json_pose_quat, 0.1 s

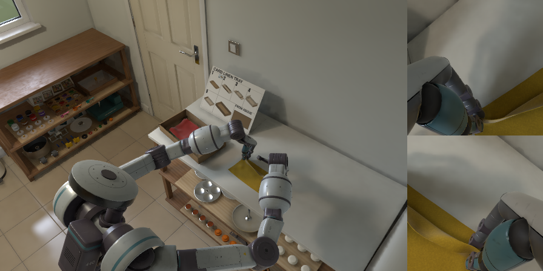R 920 -241 833, -24 -2 -97, 97 7 -24, 0, tips 21 47 155, 30 67 156, 5 65 156. L 949 -3 834, -24 2 -97, -97 7 24, 0, tips 21 -50 154, 30 -65 156, 5 -61 155. Base. Camera -57 -802 2293, 47 53 -71, 71 -70 -6
{"right": {"position": [0.920, -0.241, 0.833], "rotation": [0.083, -0.675, -0.728, 0.087], "gripper": 0.000, "thumb": [0.021, 0.047, 0.155], "index": [0.030, 0.067, 0.156], "middle": [0.005, 0.065, 0.156]}, "left": {"position": [0.949, -0.003, 0.834], "rotation": [0.082, 0.677, -0.726, -0.088], "gripper": 0.000, "thumb": [0.021, -0.050, 0.154], "index": [0.030, -0.065, 0.156], "middle": [0.005, -0.061, 0.155]}, "base": [0.000, 0.000, 0.000]}

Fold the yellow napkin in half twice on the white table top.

{"right": {"position": [0.921, -0.241, 0.833], "rotation": [0.080, -0.675, -0.728, 0.085], "thumb": [0.022, 0.061, 0.150], "index": [0.029, 0.057, 0.153], "middle": [0.006, 0.059, 0.153]}, "left": {"position": [0.950, -0.004, 0.834], "rotation": [0.080, 0.678, -0.726, -0.085], "thumb": [0.022, -0.061, 0.150], "index": [0.029, -0.055, 0.152], "middle": [0.006, -0.059, 0.153]}}
